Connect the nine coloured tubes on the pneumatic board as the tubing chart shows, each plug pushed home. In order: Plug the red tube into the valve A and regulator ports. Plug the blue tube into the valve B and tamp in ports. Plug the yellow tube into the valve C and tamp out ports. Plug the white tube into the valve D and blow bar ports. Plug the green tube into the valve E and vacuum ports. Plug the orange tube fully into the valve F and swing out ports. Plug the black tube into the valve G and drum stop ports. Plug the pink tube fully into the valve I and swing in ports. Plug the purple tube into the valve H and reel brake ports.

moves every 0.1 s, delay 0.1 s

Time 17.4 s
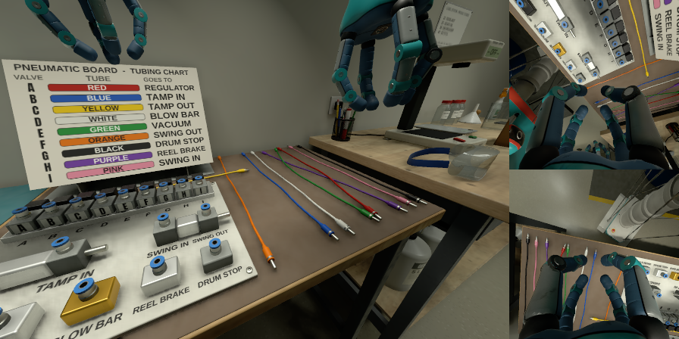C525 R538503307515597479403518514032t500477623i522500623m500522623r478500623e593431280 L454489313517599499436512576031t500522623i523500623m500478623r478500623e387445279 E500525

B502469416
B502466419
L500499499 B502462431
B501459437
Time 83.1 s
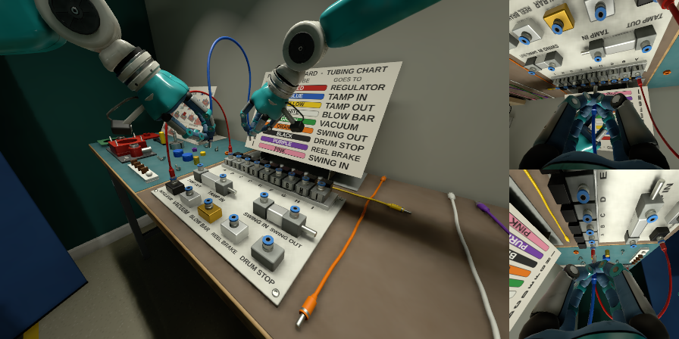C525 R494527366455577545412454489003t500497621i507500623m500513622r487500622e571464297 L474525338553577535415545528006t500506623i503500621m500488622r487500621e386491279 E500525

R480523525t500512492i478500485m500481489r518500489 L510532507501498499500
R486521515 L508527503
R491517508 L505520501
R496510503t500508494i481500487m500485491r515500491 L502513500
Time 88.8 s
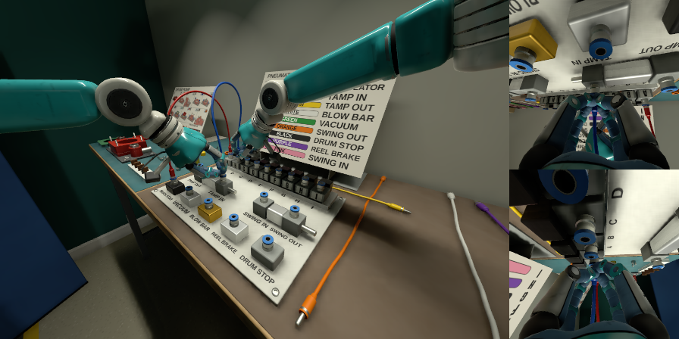C525 R488545374454576547412453489000t500501619i507500622m500514622r487500621e557482296 L477545342554576537416546528004t500506622i502500620m500488621r486500622e390502278 E500525

hold
hold
L499501501
R500500499t500516485i466500467m500467472r532500473 L499500501t500477480i471500470m500532472r533500472
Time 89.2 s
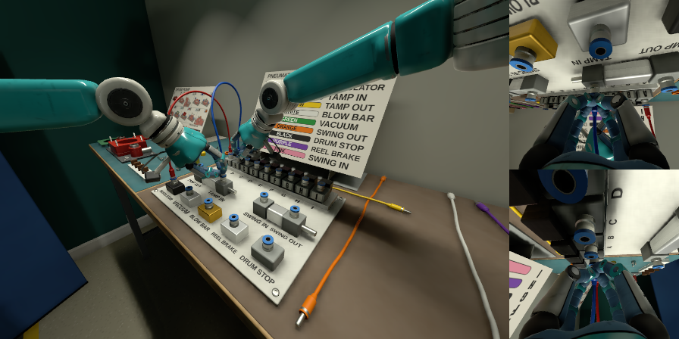C525 R488545374454576547412454489000t500501619i507500622m500514622r487500621e557482296 L477545341553576537416546527004t500506622i502500620m500488621r486500622e390502278 E500525

R500498499t500500496i484500486m500482488r517500488 L500499501t500492492i489500489m500517488r518500488
R500497499t500482503i508500498m500502499r497500499 L499497501t500511500i513500501m500496500r498500500
R501496498t500477505i515500501m500509502r491500502 L499496501t500516501i521500503m500490501r492500501
R501495498m500511502r489500502 L499496500t500514502m500488502r490500502
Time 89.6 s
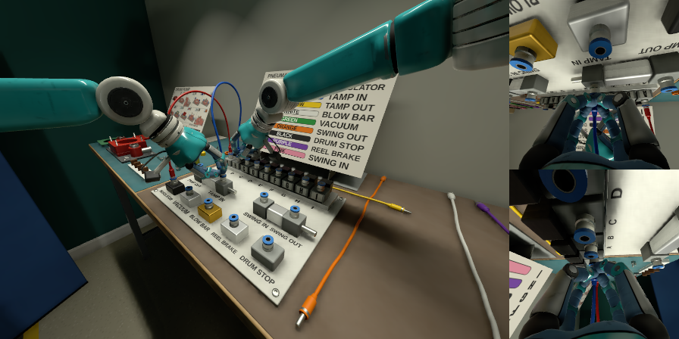C525 R488545373455577546412454490007t500494618i510500621m500514621r486500621e557481296 L476545341553577536415546527011t500511621i506500619m500486621r486500621e390502278 E500525

R501495499m500511503r489500503 L500495499m500488502r490500502
Ri505500501m500504501r496500501 L499497499m500494501r495500501
Lm500499500r499500500
Rt500499500r502500500 Lm500502500r501500500
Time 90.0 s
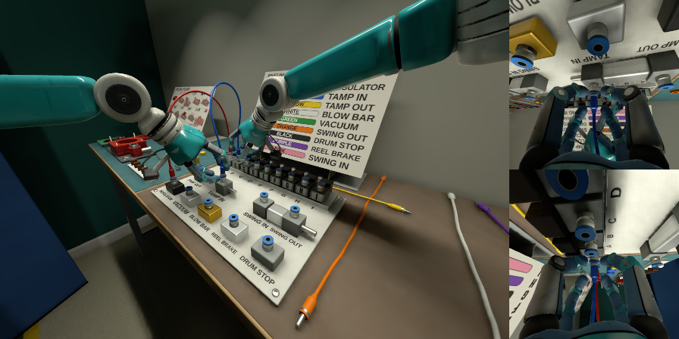C525 R488544373455576546412454490033t500478623i522500623m500524624r476500623e558481296 L476544341553577537415545527034t500522623i522500623m500475623r476500623e390502278 E500525

Rm500499499
R500498498
R502495496 L498496497
R505490494 L495491495
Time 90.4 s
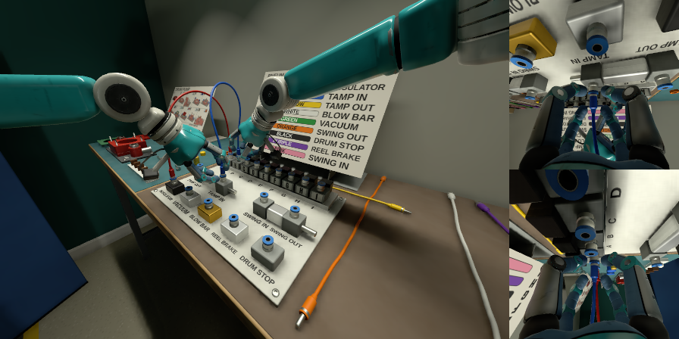C525 R489543373455577546412454490032t500477623i522500623m500523623r477500623e559480296 L476544341553577537415545527032t500522623i523500623m500477623r477500623e390501278 E500525

R509483490499500499500 L490483492500501501500
R512476486499499498500 L486475490500503502500
R515470483497499497500 L484466487500507504500
R517465481496499496500e522464498 L482461486499509506500
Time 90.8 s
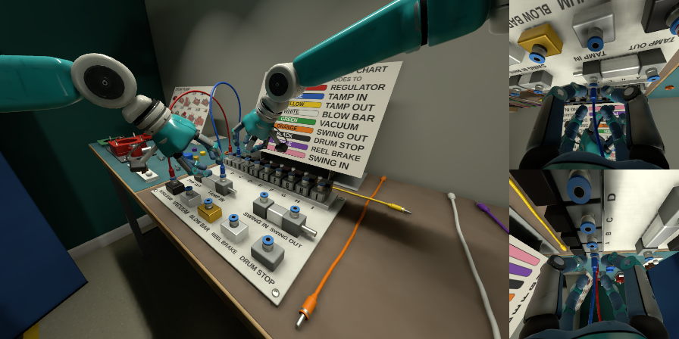C525 R493536368456578545411456490032t500477623i522500623m500523623r478500623e568469297 L471536338552578535415544530032t500522623i523500623m500477623r477500623e384495276 E500525

R519464480495499495500 L482459486499511506500
R521467478494499494500 L483462487499513507500
R523474476493499493500 L486469489500514508500
R525482474493499493500 L489477491499514509500
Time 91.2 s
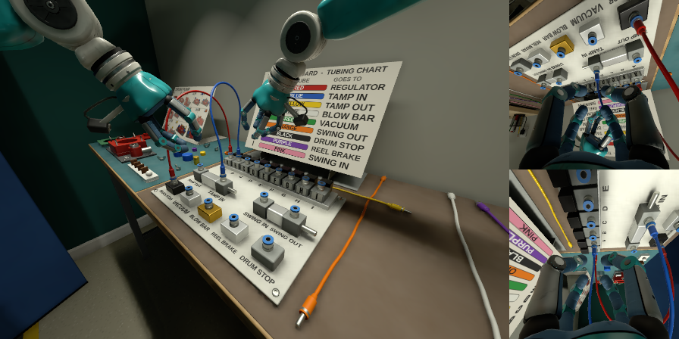C525 R502521360462584538408462492032t500477623i522500623m500523623r478500623e577455295 L464519332549583525418535544032t500522623i523500623m500477623r477500623e380483276 E500525

R526489472493499493500 L491484492499515509500
R527492472493499493500e520482491 L492488493499515509500
R529493471492498492500e519483490 L492490492499515509500
R528493472492498492500 L492490492500515509500e504486504
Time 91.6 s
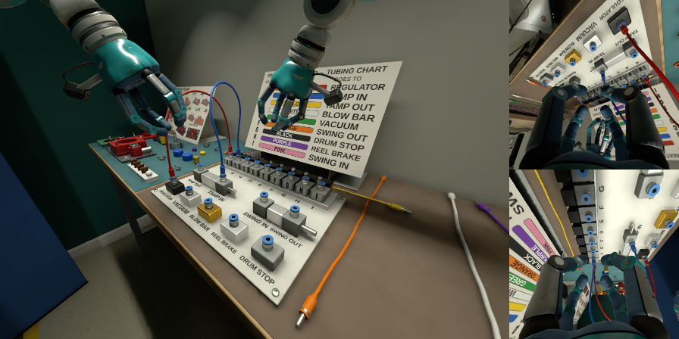C525 R514517348471591529404472494032t500477623i522500623m500523623r478500623e587447291 L459513329542590514425525561032t500522623i523500623m500477623r477500623e381478278 E500525

R528493472493499493500 L493490492500516509500
R529493471493499493500 L493490493499516510500
R529493471493499492500 L493491492499515510500
R528493472492499492500 L492490492500515509500
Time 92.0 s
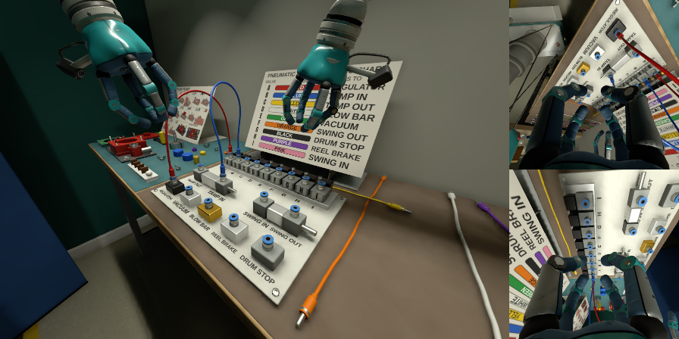C525 R527515335481597518402482495032t500477623i522500623m500523623r478500623e595441286 L456510326531595504439516577032t500522623i523500623m500477623r477500623e383472280 E500525

R528493471492499493500 L492490492500515509500
R528493472493498493500e516489487 L493490492499515509500
R527494473493499493500 L494491492499514509500
R524494475494499493500 L494491492500513508500
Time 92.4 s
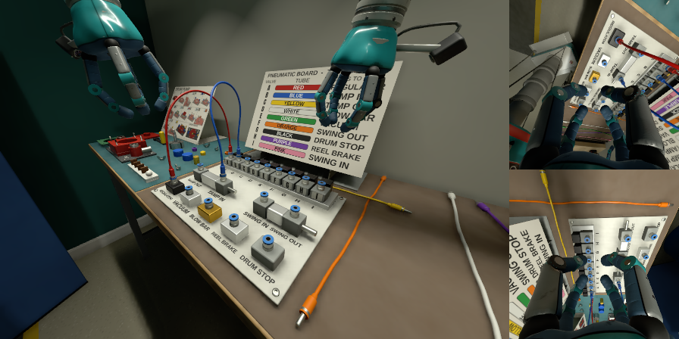C525 R540513323492599507400492494032t500477623i522500623m500523623r478500623e602437281 L452506322518598498456510589032t500522623i523500623m500477623r477500623e386468281 E500525

R518494481495499495500 L495493494500510506500
R513495487497499497500 L497494496500507505500
R507497493498500498500 L498496498
hold
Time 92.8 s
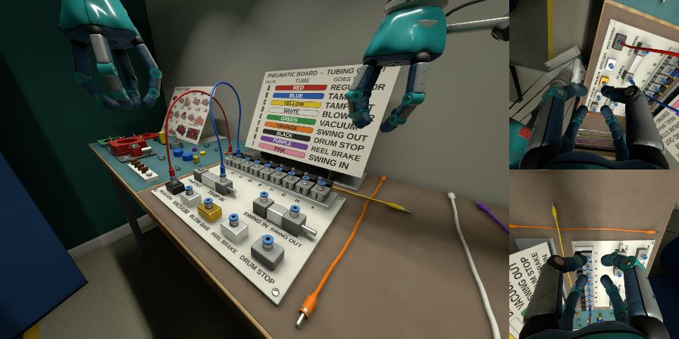C525 R547511316498600501400498493032t500477623i522500623m500523623r478500623e606436278 L450504320509599496468507594032t500522623i523500623m500477623r477500623e387466282 E500525

R499498499
hold
hold
hold
B498500504
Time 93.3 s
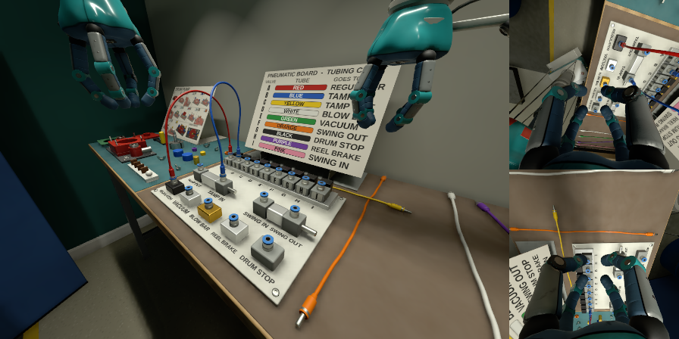C525 R547511316499600501400499494032t500477623i522500623m500523623r478500623e606436278 L450504320509600496468507594032t500522623i523500623m500477623r477500623e387466282 E500525

B493500515
B490500526
R499497497 L499498496 B491501526
B495502516
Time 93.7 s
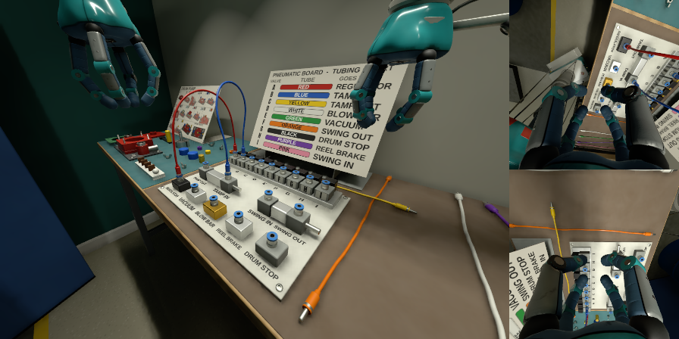C525 R547511316499600501400499494032t500477623i522500623m500523623r478500623e606436278 L450504320509600496468507594032t500522623i523500623m500477623r477500623e387466281 E500525

L501500501
R501500501
hold
hold
